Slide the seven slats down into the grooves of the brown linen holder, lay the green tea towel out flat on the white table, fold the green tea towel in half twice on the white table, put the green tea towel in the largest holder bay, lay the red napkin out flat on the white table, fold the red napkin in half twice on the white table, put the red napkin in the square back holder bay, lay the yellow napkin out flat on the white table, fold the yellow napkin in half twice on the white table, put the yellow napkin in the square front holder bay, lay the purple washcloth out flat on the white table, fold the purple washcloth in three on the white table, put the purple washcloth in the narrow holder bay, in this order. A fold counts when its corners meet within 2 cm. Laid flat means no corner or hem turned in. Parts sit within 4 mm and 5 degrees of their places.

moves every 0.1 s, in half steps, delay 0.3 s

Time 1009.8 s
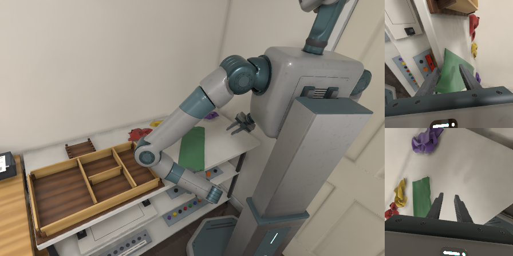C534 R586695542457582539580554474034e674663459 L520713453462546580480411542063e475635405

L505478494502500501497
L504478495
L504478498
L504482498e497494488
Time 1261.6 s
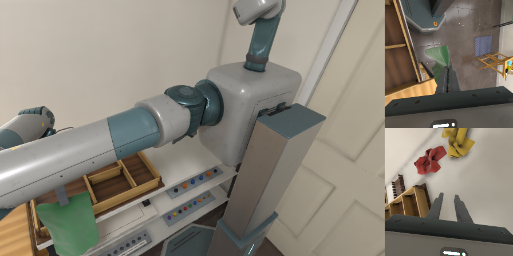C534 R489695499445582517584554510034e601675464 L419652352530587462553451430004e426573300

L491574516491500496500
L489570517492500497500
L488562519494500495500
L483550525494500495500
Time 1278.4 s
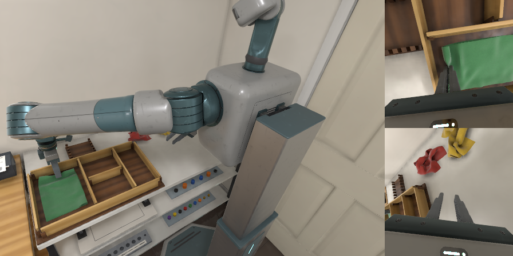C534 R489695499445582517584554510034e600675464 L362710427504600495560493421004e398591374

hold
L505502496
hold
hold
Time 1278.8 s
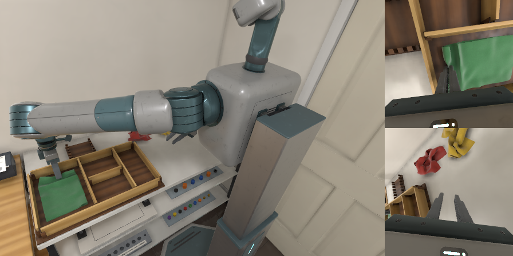C534 R489695499445582517584554510034e600675464 L363710426507599492560490421004e398592375

L503500500502500501500
L502498501
L499496504505500504500
L497494508506500505514
L497494508506500505504
L498494506505500504503
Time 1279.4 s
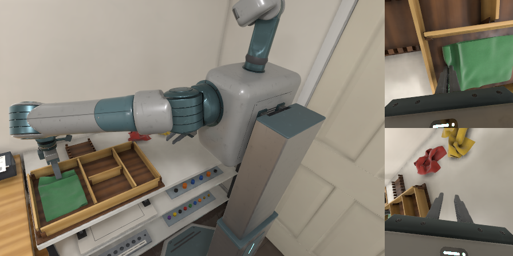C534 R489695499445582517584554510034e600675464 L363710426507599492560490421004e398592375

hold
L501494498500500500505
L501494498
L503492500
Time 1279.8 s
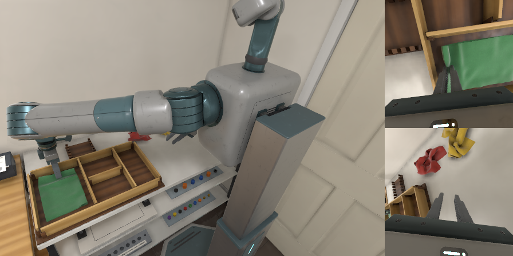C534 R489695499445582517584554510034e600675464 L362710427505600495560494421011e398591374

L503488500
L503480500
L501474498
L503470500500500503505
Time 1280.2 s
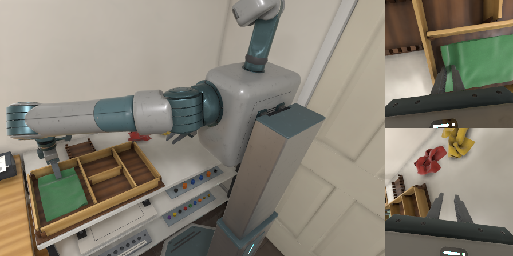C534 R489695499445582517584554510034e600675464 L362710427505600495560494421016e398591374

L504466498
L506462495502500501496
L511456488503500502500
L516450482505500504500
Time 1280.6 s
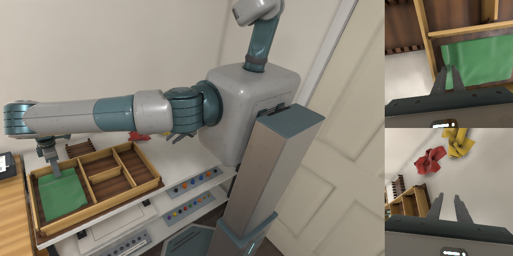C534 R489695499445582517584554510034e600675464 L362706427504600495560494421022e398589372

L521450476506500505500e498462446
L524452468508500506508
L529464452510500507500
L537476438514500508516
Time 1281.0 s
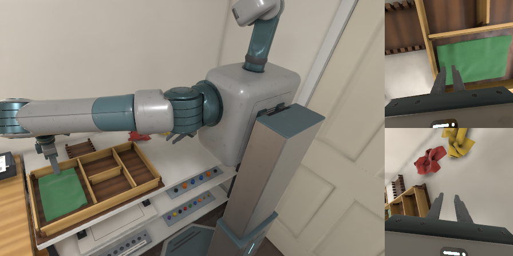C534 R489695499445582517584554510034e600675464 L363700426503600497561496420018e397584366

L544486423516500509500
L548492418517500511507
L550494415517500511500
L550494415516500512507
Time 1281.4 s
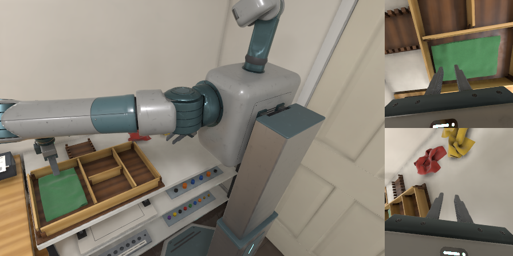C534 R489695500445582517583554510034e600676464 L367693419498600502561503420034e399579352

L550494415516500512500
L549494416516500512505
L546498420517500511500
L539502426519500512503
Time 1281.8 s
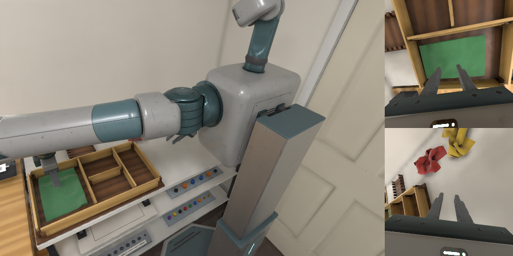C534 R489695499445582517584554510034e600676464 L374693407492599511560513421048e405577331

L532506431519500512500
L527510438519500515503
L527510438519500515500
L528510441519500515500
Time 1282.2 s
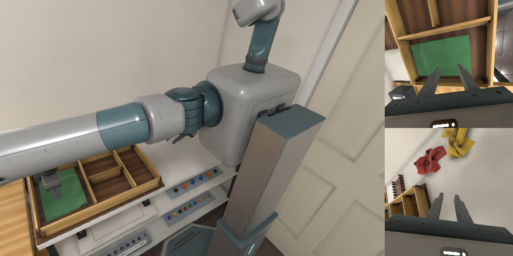C534 R489695499445582517584554510034e600676464 L381692393485597520559525423056e415575313

L526508449517500511500
L522506461514500508500
L514502475
L508500489503500502504
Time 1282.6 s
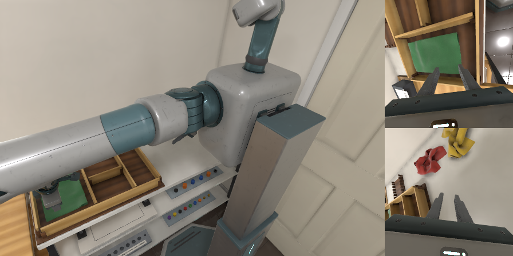C534 R489695499445582517584554510034e600676464 L386695381476592532556540427059e423572303

hold
L503498500500500500497
hold
hold
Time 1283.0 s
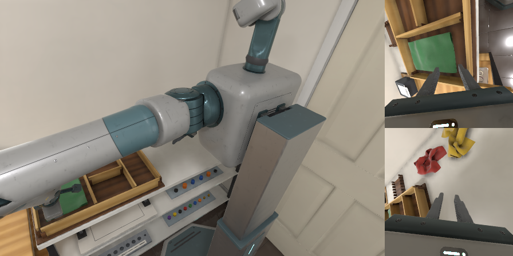C534 R489695499445582517584554510034e600676464 L389696376472589537554546430063e427572298

hold
hold
L503490502500502500496
L506480505499502502487
L511466508498506503500
